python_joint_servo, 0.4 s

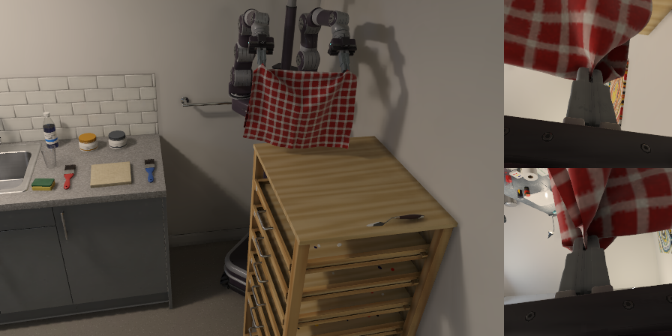R joints -42 24 -12 67 -8 43 8, 506 184 751, 69 49 -54, -59 81 -2, 3. L joints 50 -14 -7 101 12 51 -14, 323 449 747, 60 48 -64, -63 78 -1, 2. Torso joints 982. Camera 1979 1026 1334, -74 -43 -52, -53 85 5
right.servo_j([-0.730, 0.420, -0.205, 1.173, -0.135, 0.755, 0.139])
right.gripper.move(0.003)
left.servo_j([0.876, -0.238, -0.129, 1.765, 0.208, 0.886, -0.252])
left.gripper.move(0.002)
torso.move(0.982)

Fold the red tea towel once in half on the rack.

right.servo_j([-0.633, 0.288, -0.223, 1.245, -0.138, 0.733, 0.144])
right.gripper.move(0.000)
left.servo_j([0.700, -0.284, -0.172, 1.710, 0.169, 0.895, -0.181])
left.gripper.move(0.000)
